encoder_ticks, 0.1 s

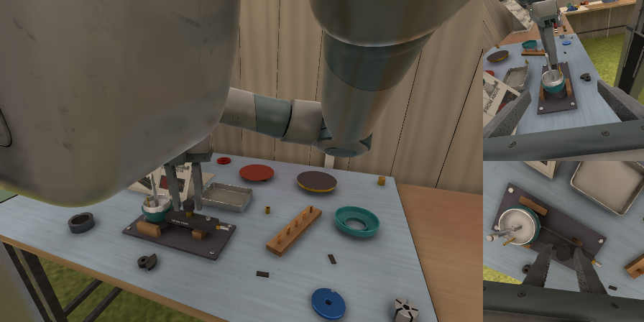R joints 52 3 -91 120 -126 106 91, 308 88 90, 0 -1 -100, 37 -93 1, 41. L joints 56 87 -114 114 164 -43 42, 272 307 129, 0 -91 -41, -100 0 0, 128. Torso joints 870. Base. Camera -105 -228 431, 83 36 -42, 38 -92 -2
2635,2078,1009,3410,616,3253,3079,41,2683,3037,751,3350,3908,1556,2525,128,870,0,0,2048

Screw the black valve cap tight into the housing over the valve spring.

2684,2073,967,3406,651,3207,2868,41,2683,3037,751,3350,3908,1556,2525,128,870,0,0,2048
